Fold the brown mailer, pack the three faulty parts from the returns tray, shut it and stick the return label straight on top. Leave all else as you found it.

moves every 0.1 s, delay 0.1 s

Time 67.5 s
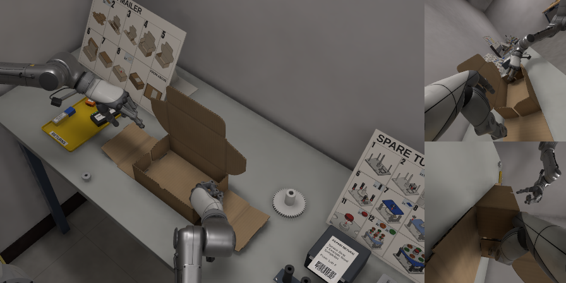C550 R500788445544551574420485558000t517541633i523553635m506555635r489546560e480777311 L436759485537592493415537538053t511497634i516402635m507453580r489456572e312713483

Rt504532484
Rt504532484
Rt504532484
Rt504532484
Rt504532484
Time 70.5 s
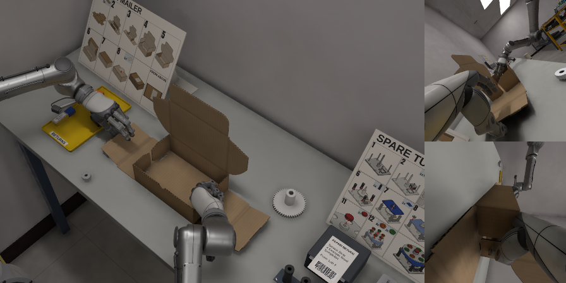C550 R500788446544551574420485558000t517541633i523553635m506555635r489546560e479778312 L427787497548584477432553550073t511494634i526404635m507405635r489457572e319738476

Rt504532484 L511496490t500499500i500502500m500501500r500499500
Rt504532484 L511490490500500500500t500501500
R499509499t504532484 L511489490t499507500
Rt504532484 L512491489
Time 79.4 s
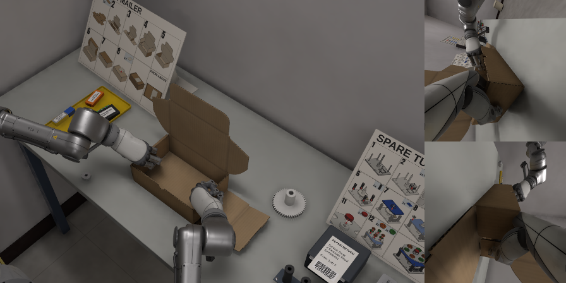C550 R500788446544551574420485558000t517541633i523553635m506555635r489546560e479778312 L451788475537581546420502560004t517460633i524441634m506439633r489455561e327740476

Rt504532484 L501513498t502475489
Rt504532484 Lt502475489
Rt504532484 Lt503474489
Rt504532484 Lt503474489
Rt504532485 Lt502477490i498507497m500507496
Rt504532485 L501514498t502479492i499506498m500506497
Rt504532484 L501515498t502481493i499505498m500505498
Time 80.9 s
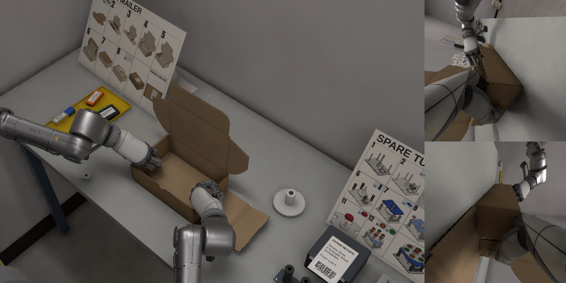C550 R500788446544551574420485558000t517541633i523553635m506555635r489546560e479778312 L452789475535581546420501560005t517462633i525441633m506440633r489453559e329740476

Rt504532485 L501503499t501484495
Rt504532485 Lt501484495
Rt504532484 Lt501484495
Rt504532484 Lt501485495
Rt504532484 L501505498t501485495
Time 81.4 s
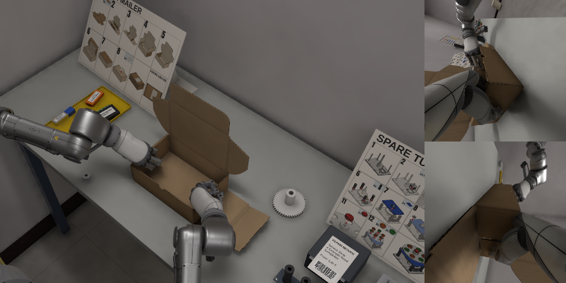C550 R500788446544551574420485558000t517541633i523553635m506555635r489546560e479778312 L452788475536581546420501560005t517461633i525441634m506440633r489453559e328740476

Rt504532485 L501509498t501485495
Rt504532485 L501514498t501486495
Rt504532484 L500517498t501485495i499503499m500502499
Rt504532484 L500519498t501485495m500502499
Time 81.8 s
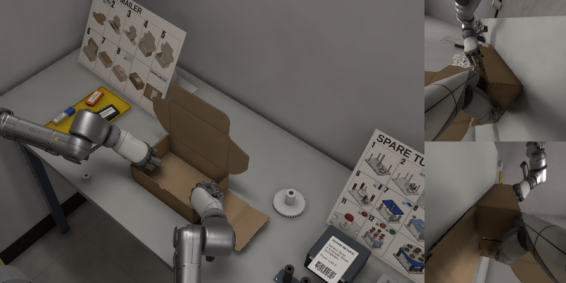C550 R500788446544551574420485558000t517541633i523553635m506555635r489546560e479778312 L452789475536581547420501560005t517462633i525441633m506440633r489453559e328741476

Rt504532484 L500520498t501485495
Rt504532484 L499521498t501485495i500502499
Rt504532484 Lt501485494
Rt504532484 L499518498t501484495
Rt504532484 L499510498t501484495
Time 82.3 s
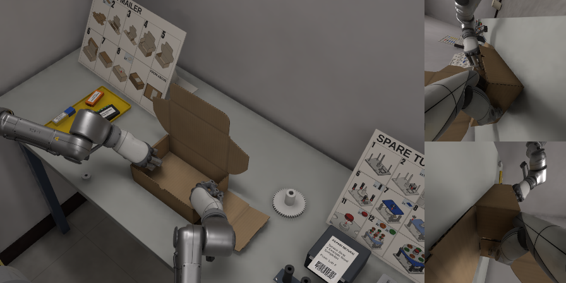C550 R500788446544551574420485558000t517541633i523553635m506555635r489546560e479778312 L452789475535581546420501560005t516463633i525442633m506440632r489453558e329740476

Rt504532485 L499503498t501484495
Rt504532485 L500503497t501485495
Rt504532485 L500503497t501484495i499504499m500504499
Rt504532484 Lt501484495
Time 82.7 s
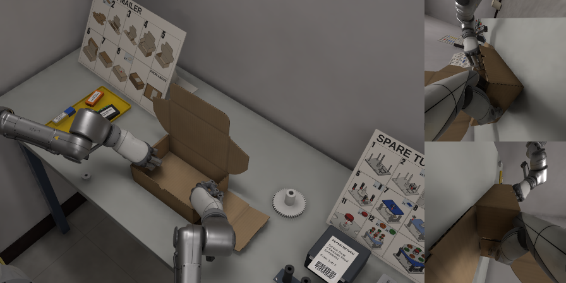C550 R500788446544551574420485558000t517541633i523553635m506555635r489546560e479778312 L451788475535581546420501560005t517461634i525441634m507440633r489453559e328740476

Rt504532484 Lt501484495
Rt504532484 Lt501490497i500503499m500503499
Rt504532485 Lt500498499i500501499m500501499
Rt504532485 Lt500501500i500499500m500499500
Rt504532484
Rt504532484 Lt500500499i500498500m500498500
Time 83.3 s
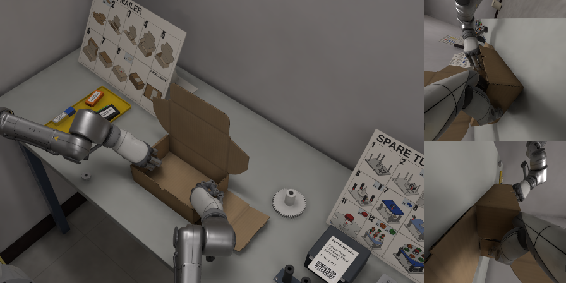C550 R500788446544551574420485558000t517541633i523553635m506555635r489546560e479778312 L452789475536581546420501560009t516464634i524439634m507438633r489453559e328740476

Rt504532484
Rt504532485 Lt500502499i500496500m500496500
Rt504532485 Lt499505500i500494501m500494501r500500503
Rt504532484 Lt499506500i501493501m500494501r500502506
Rt504532484 Lt499503501i501495501m500495501r500504511
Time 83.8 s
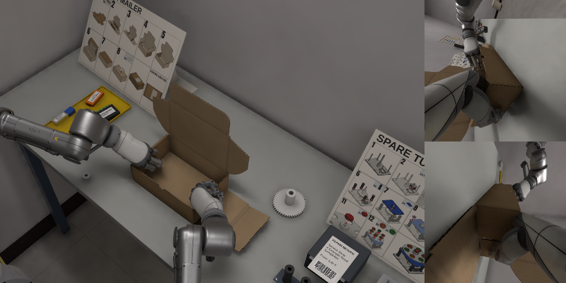C550 R500788446544551574420485558000t517541633i523553635m506555635r489546560e479778312 L451788474536581546420501560020t515469633i525433634m507432634r489453561e328740476

Rt504532484 Li501497501m500497501r500504513
Rt504532485 Li500498501r500502512
Rt504532485 Lr500500512
Rt504532484
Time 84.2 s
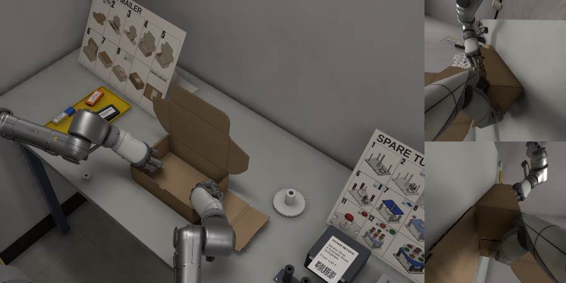C550 R500788446544551574420485558000t517541633i523553635m506555635r489546560e479778312 L451788474536581546420501560024t515470634i525430636m507430635r489458569e328740476

Rt504532484 Lr500498509
Rt502522491i498488495m499491495 Lt500497500i500503500m500502500r500498504
Rt500505499i500497499m500498499 Lt501495500i500506500m500504500r500498502
Rt500499500i500501500m500501500 Lt501495500m500504500r500498501
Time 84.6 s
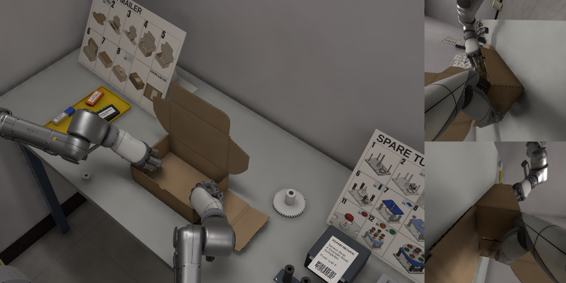C550 R500788446544551574420485558000t517539634i523553635m506556635r489546560e479778312 L451788474537581546420502560017t516466634i525433636m507432635r489457569e328740476

Lt501495500i500506500m500504500
Rt500500499i500502500m500501499 Lt501496500i500506500m500504500
Ri500505501m500502500 Lt500501500i500506500m500504500
Rt500499499i500510502m500504500 Li500506499m500505500
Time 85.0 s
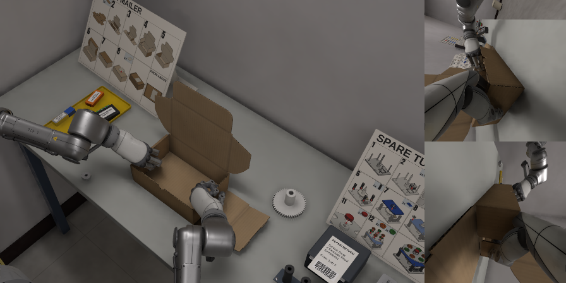C550 R500788446544550574420485558002t516536634i523552635m506557634r489546560e479778312 L451788474536581546420501560010t516464635i525440636m507437635r489456568e328740476

Rt499495500i500515500m500508501r500498504 Li500506499m500505500
Rt498491500i501520499m500511501r500497507 Li500501500m500505500
Rt498489500i502514499m500512500r500497507 Lm500505500
Rt498490500i502512500m500512500r500499506 Lt500496499i499502499m500501499
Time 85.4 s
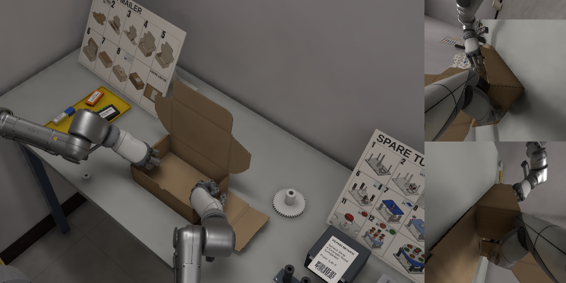C550 R500788446544550574420485558028t515527634i524572635m506570635r489543567e479778312 L451788474536581546420502560008t516466634i526442636m507441636r489457568e328740476

Rt498490500i502509500m500512500r500500504 Lt501489497i499506498m500504497r500500502
Rt498490501i501510500m500512501r500501503 Lt502482495i498509497m499507496r500499499
Rt498489500i501511500m500511500 Lt502481494i498510496m499509496r500499497
Rt498489500i500511500m500511500r500500501 Lt502481493i498510496
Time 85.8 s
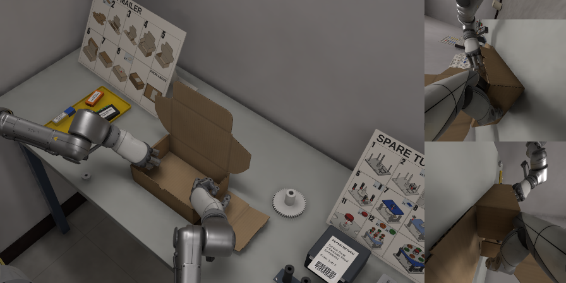C550 R500788446544551574420485558051t513516634i525583636m506584636r489544571e479778312 L452788474536581546420501560005t516464634i526444635m506442635r489455566e328740476

Rt498490500i500510500m500510500 Lt502481493r500499497
Rt499494500i500507500 Lt502480494r500499497
Rt500498500 Lt502480494
Rt500501500 Lt502480494m500507497r500499497
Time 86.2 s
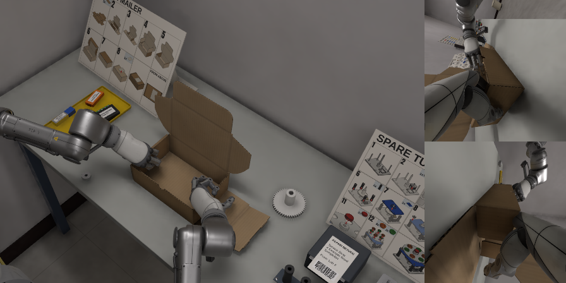C550 R500788446544551574420485558070t511507634i526594636m506593636r489543571e479778312 L452788474536581546420501560004t516463634i526444635m507443635r489454561e328740476

Lt502480493
R499506499503500497500 Lt502480493
R498493499499503502500 Lt501481493
R498480498496505506500 Lt501481493
R498471496494505508500 Lt502480493
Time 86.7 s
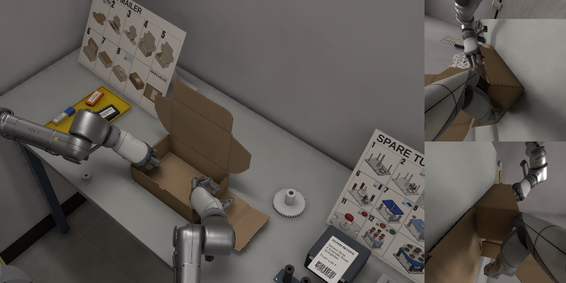C550 R500786445544556571423484561070t512508634i526594636m506593636r489543571e478779314 L452788474536581546420501560004t516464634i526444635m507443635r489453560e328740476

R498470494492504510500e508494513 Lt502480494
R499472491491502512500e514489511 Lt502481494
R499476488491499513500e519486506 Lt502480493
R499478486492497514500e523483502 Lt502480493m499506497
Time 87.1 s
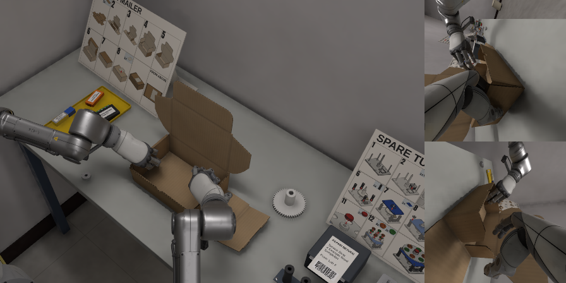C550 R499774441536571561428480567070t512508634i526594636m506593636r489543571e484774318 L452788474536581546420501560004t516464634i526444635m507443635r489453560e328740476

R501480485492497515500e523482500 Lt502480493
R505484484492496515500e522481499 Lt502480493
R510488484493495515500 Lt502480493
R516494484493495515500 Lt502480493
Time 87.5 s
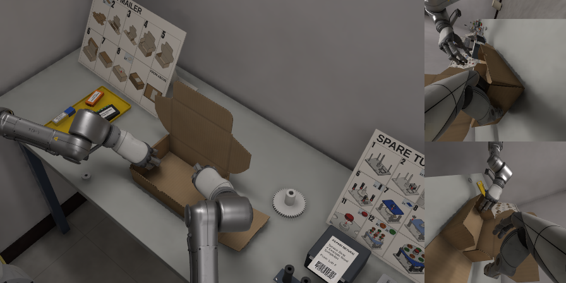C550 R500766433514584552430471566070t512508634i526594636m506593636r489543571e493767317 L452788474536581546420501560004t516463634i526444635m507443635r489453560e328740476

R521499484493494515500 Lt502480493
R525503483494494516500 Lt502480493i497510496
R528505483495495516500 Lt502480493
R529507483495495515500 Lt502480493
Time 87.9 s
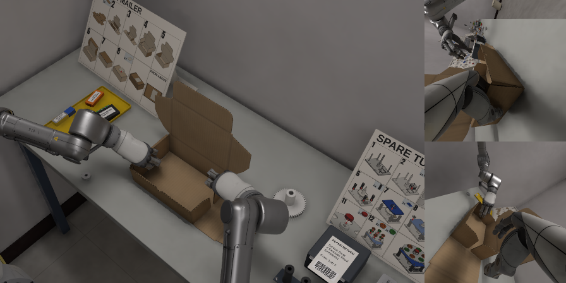C550 R508767427493589546433462563070t512508634i526594636m506593636r489543571e500760315 L452788474536581546420501560004t516463634i526444635m507443635r489453560e328740476

R528513483496495514500 Lt502480493
R526524483500496513500 Lt502480493
R521529486502497511500 Lt502480493
R510519492 Lt502480493
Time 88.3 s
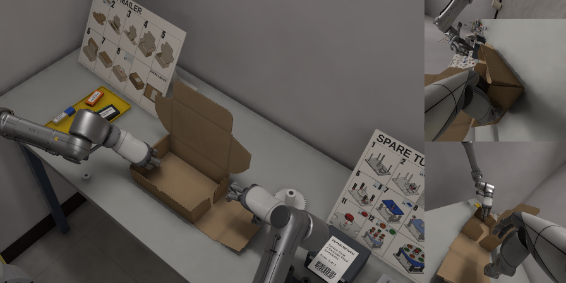C550 R519775419471586543438449559070t512508634i526594636m506593636r489543571e501758317 L452788474536581546420501560004t516463634i526444635m507443634r489453560e328740476

Lt502480493
Lt502480493m500505498
Lt502480493
Lt502480493
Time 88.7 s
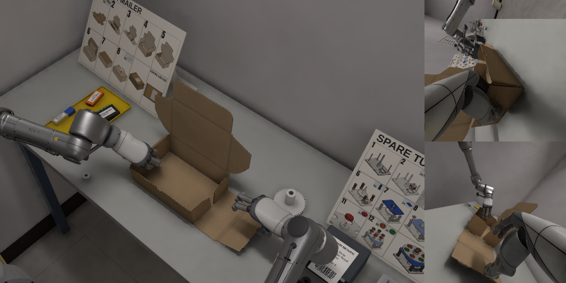C550 R521778418469585543438448559070t512508634i526594636m506593636r489543571e501758317 L452788474536581546420501560004t516464634i526444635m507443635r489453560e328740476

R500500500 Lt502480493m499505498
Lt502480493
R500500501 Lt502480493
Lt502480493
Lt502480493
Lt502480493
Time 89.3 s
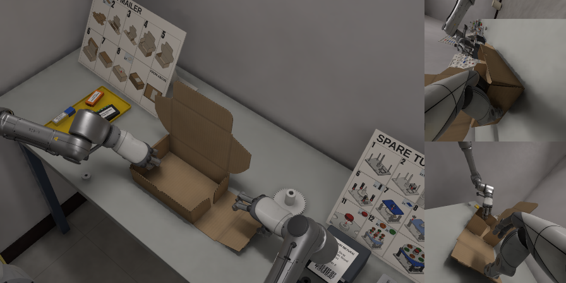C550 R521778418469585542438448559070t512508634i526594636m506593636r489543571e501758318 L452788474536581546420501560004t516464634i526444635m507443635r489453560e328740476

Lt502480493
R500505498 Lt502480493
R501514497501500501500 Lt502480493
R501519496 Lt501480493
R501519495501501501500 Lt501480493
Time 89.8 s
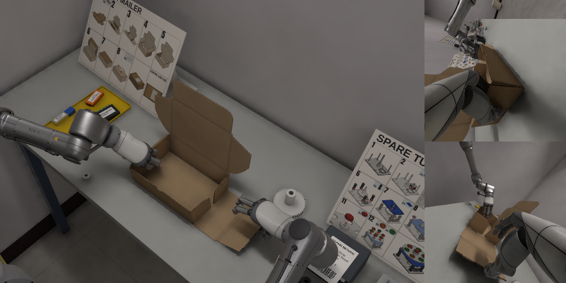C550 R521785417468584543439446558070t512508634i526594636m506593636r489543571e500759318 L452788474536581546420501560004t516464634i526444635m507443635r489453560e328740476

R497513499 Lt501480493
R491505505 Lt501480493
R488497509 Lt501480493
R488490509 Lt501480493
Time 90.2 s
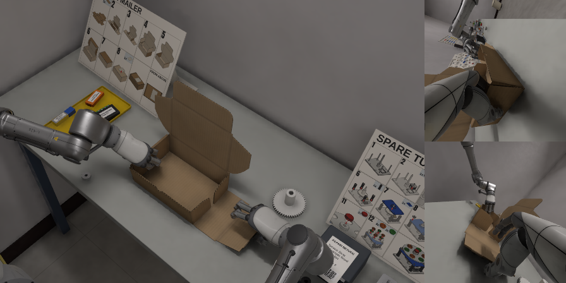C550 R518787419468584544440446559070t512508634i526594636m506593636r489543571e498762318 L452788474536581546420501560004t516464634i526444635m507442635r489453560e328740476

R487488510 Lt501480493
R486490511 Lt501480493
R486489512 Lt501480493m500504499
R486486512 Lt501479493
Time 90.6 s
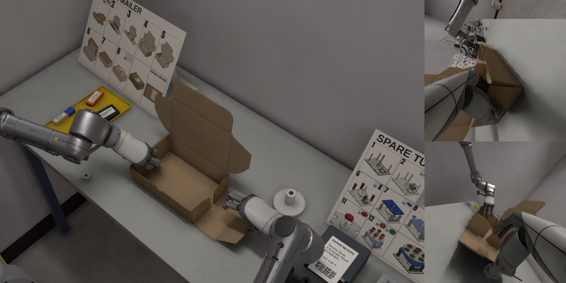C550 R512781424468584544440446559070t511507634i526594636m506593636r489543571e497762319 L452788474536581546420501560004t516464634i526444635m507442635r489453560e328740476

R486483511t500502500 Lt501479493
R487481510t500502499 Lt501480493i496511496
R487481511 Lt501480493
R485481513 Lt501480493
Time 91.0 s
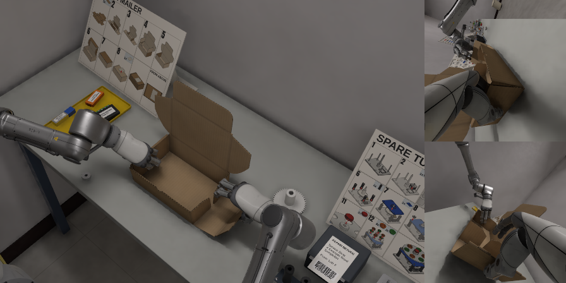C550 R507773429468584544440446559072t511506633i526594636m506593636r489543571e498762321 L452788474536581546420501560004t516464634i525444636m507442635r489453560e328740476

R483481515t501504500 Lt501479493
R480481516 Lt501479493
R477483517500500500500t501505501 Lt501479493
R475486519499500499500 Lt501479493
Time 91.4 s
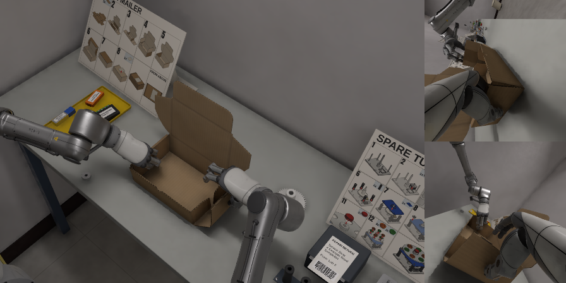C550 R498765436469585543439447559069t512508634i526594636m506593636r489543571e498761326 L452788474536581546420501560004t516463634i525444636m507442635r489453560e328740476

R473492521498500498500 Lt501480493
R471496524498500497500 Lt501480493
R472502524497500497500 Lt501480493
R474506524497500497500 Lt501480493i498510495
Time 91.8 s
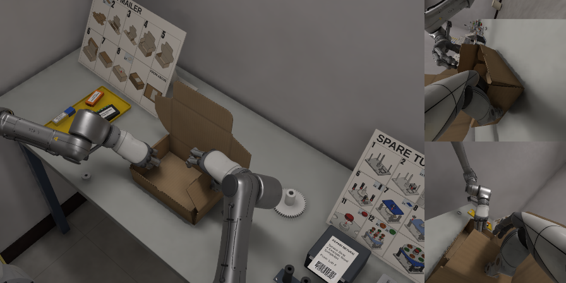C550 R486765446472588539437453562068t512509634i526594636m506593636r489543571e496761334 L452788474536581546420501560004t516464634i525444636m507442635r489453560e328740476

R478513520497500497500t500499500 Lt501480493
R481519517497500496500 Lt501479493
R487517510498500497500 Lt500480493
Lt500480493
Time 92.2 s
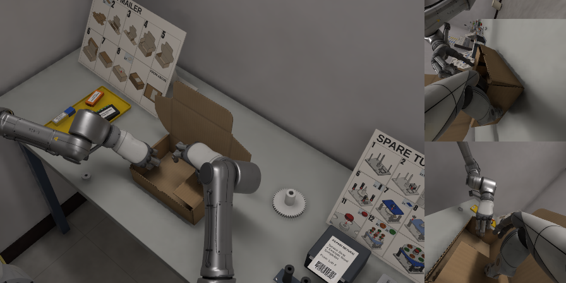C550 R480771452477591535434459563068t512510634i526594636m506593636r489543571e494761340 L452788474536581546420501560004t516463634i525444635m507442635r489453560e328740476

Lt500480493
Lt500480493
Rt500499500 Lt500480493
Lt500480493
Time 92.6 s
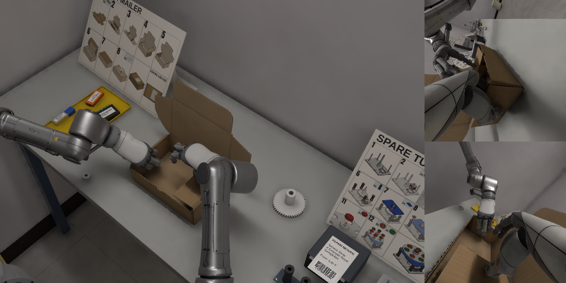C550 R480771452477591535434459563067t512510634i526594636m506593636r489543571e493762340 L452788474536581546420501560004t516463634i525444635m507442635r489453560e328740476

Rt500501500 Lt500480493
R504490496t501503500i500496500m500496500 Lt500480493
R510472491t501507500i500493500m500493500 Lt500480493
R517465485501500501500t501508500i500490500m500490500e513488496 Lt500480493
R524471480502500502500t502510500i500490500m500489500e512490491 Lt500480493
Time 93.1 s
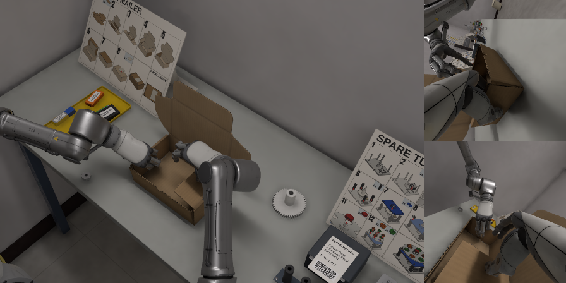C550 R483763450477591536435458563058t513515634i526589636m506588636r489543571e497758338 L452788474536581546420501560004t516463634i525444635m507442635r489453560e328740476

R529479476503500503500t502510500i500489500m500489500e512493485 Lt500480493i498510496
R533486472503499504500t502509500i500489500m500489500e511494480 Lt500480493
R534494469504499505500t501509500i500489500m500489500 Lt499480493
R535501469504500505500t501508500i500494500m500494500 Lt499480493
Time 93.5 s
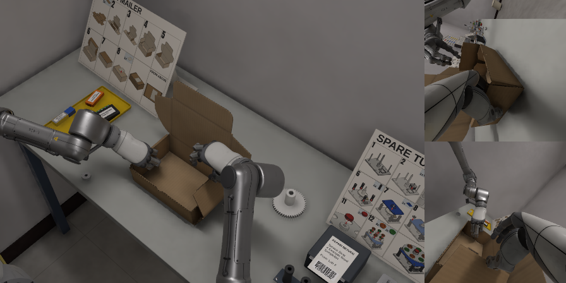C550 R498755437472587540437451560029t515528634i526573636m506573636r489543571e501756329 L452788474536581546420501560004t516463634i525444635m507442635r489453560e328740476

R535507469504500504500t500503500i500496500m500496500 Lt499480493
R535510468504500504500i500499500 Lt499480493
R534510468503500505500t500505499i499495499m500496499r500500499 Lt499480493
R534510470503500504500t500501500i500499500m501500500r500500501 Lt499480493
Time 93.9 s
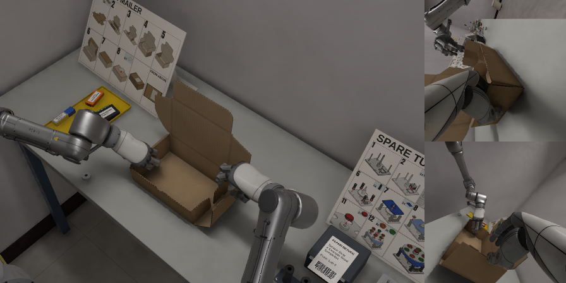C550 R513758423466582546441443557021t515532634i525569635m506568636r489543571e503757319 L452788474536581546420501560004t516463634i525444635m507442635r489453560e328740476

R525508478503499503500t500503499i500498499m500499499r500500501 Lt499480493
R510503490t500499500i500502500m500502500r500500501 Lt499480493
Ri500501500m500501500 Lt499480493
R499499501t500499501 Lt499480493
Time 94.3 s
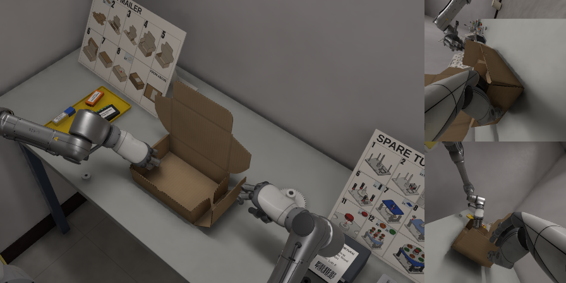C550 R520760417463580548442440555018t516534633i525568635m507568635r489543572e503756317 L452788474536581546420501560004t516463634i525444635m507442635r489453560e328740476

Lt499480493
R496511503501500501500 Lt499480493
R492528507503500504500 Lt499480493
R490539508504500504500 Lt499480493
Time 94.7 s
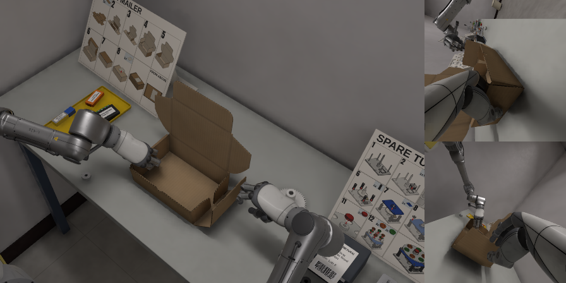C550 R518766419461578550444437554020t516533634i525569635m507569635r489543572e501759318 L452788474536581546420501560004t516463634i525444635m507442635r489453560e328740476

R491542507502500502500 Lt499480493
R488529509 Lt499480493
R481508515500501499500 Lt499480493
R475493519500502496500 Lt499480493
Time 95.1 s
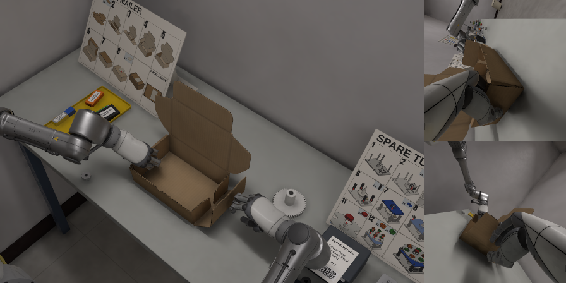C550 R514778423459576551445435553020t516533634i525568635m507569635r489543572e495765321 L452788474536581546420501560004t516463634i525444635m507442635r489453560e328740476

R473487521499504493500 Lt499480493
R472489521499505490500 Lt499480493
R471494521499505488500 Lt498480493
R472500519499505486500 Lt498480493
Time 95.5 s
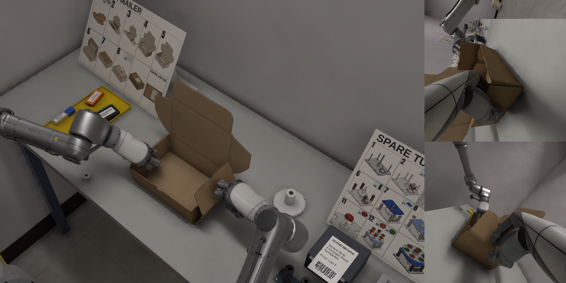C550 R502774432472581552441443557019t516533634i525568635m507569635r489543572e492768321 L452788474536581546420501560004t516463634i525444635m507442635r489453560e328740476

R477505516498505484500 Lt498480493
R483509511498505483500i501503501 Lt498480493
R489514507498505482500i501507503 Lt498480493
R494516504498505482500i501505502 Lt498480493
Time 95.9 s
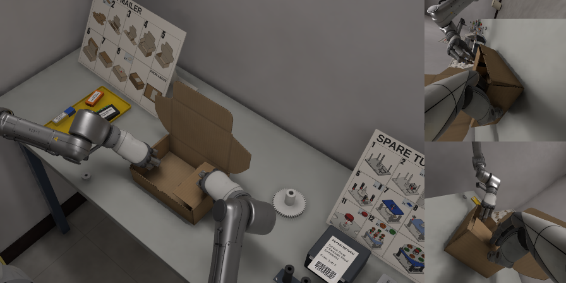C550 R495776438496586551433460563020t516533634i525569635m507569635r489543572e489770321 L452788474536581546420501560004t516463634i525444635m507442635r489453560e328740476

R496519500499504482500 Lt498480493
R498523499500504481500i501496500 Lt498480493
R499523499500503481500i501495499 Lt498480493
R498515499501502486500i500495499 Lt498480493
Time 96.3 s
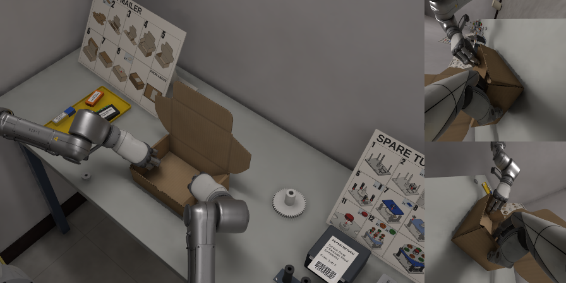C550 R494784439525583550429481567023t515532635i527572637m507570635r489543572e485774319 L452788474536581546420501560004t516463634i525444635m507442636r489453560e328741476

R500508499500501493500i499495499 Lt498480493
R501503499m500498500 Lt498480493
Ri499496499 Lt498480493i498509497
Rt500502499 Lt498480493
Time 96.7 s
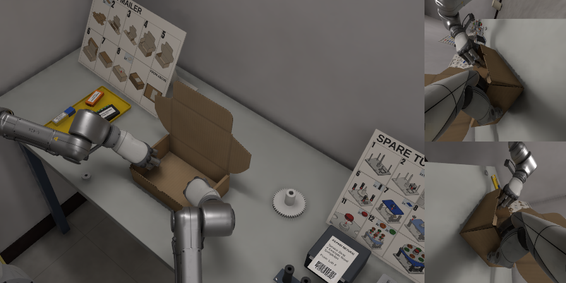C550 R494785439531581550428485568022t515532635i526570636m507569636r489543572e483775318 L452788474536581546420501560004t516463634i525443635m507442636r489453560e328741476

Ri499496498 Lt498480493
Lt498480492m499505497
Lt498480493
Ri500496499 Lt498480493
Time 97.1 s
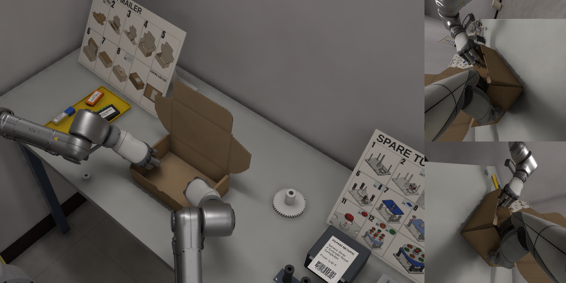C550 R494786439531581550428485568020t516532634i526569635m507568635r489543572e483775318 L452788475536581546420501560004t516463634i526443636m507442635r489453560e328740476

R501501498t501508498i499496499m500495498r500500499 Lt498481493i498510496
R501502497499500499500t502519494i499491497m499490496r500500497 Lt497481493
R500504497498500498500t503528489i498486495m499485493 Lt497481493
R499504497497500497500t502525490r500500497 Lt497480493m500505498
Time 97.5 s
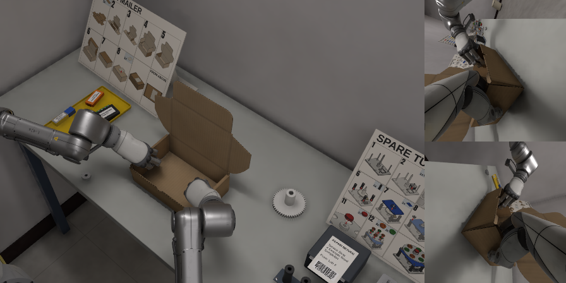C550 R494786438532581549428487568012t517538633i525566634m506566634r489543570e483775318 L452788475536581546420501560004t516463634i526444636m506442635r489453560e328740476

R498505497497500497500t502524490i498489496m500486494r500500497 Lt497480493
R498506498497500497500t501523491r500500497 Lt497480493
R498506498497500498500t501523491r500500497 Lt497480493
Rt501523491m499487495r500501497 Lt497480493
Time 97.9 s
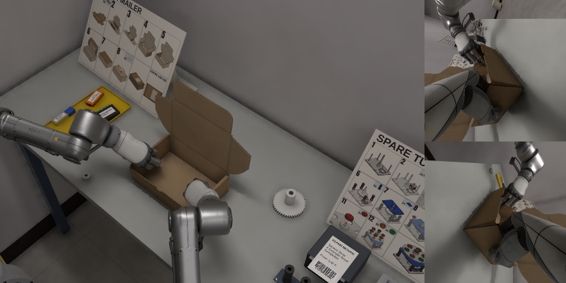C550 R494787438536581547427493568010t517539633i525565634m507565634r489543566e484775319 L452788474536581546420501560004t516463634i527444636m507442635r489453560e328741476

R499508498498500500500t501523491i499489497r500501497 Lt497480493
R499511498498500499500t501523491r500501497 Lt497480493
R498514498497500499500t502524490m499488495r500501497e494504502 Lt497480493
R498517498497500499500t502524490 Lt497481493
